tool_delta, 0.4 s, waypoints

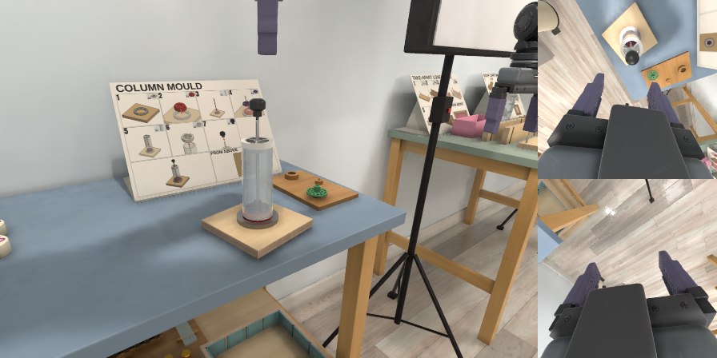R 537 131 694, 0 100 0, 98 0 19, 94. L -2 -21 561, 0 100 0, 2 0 100, 70. Base. Camera 320, 0 35 94, 100 -1 0

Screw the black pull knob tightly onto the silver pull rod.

done
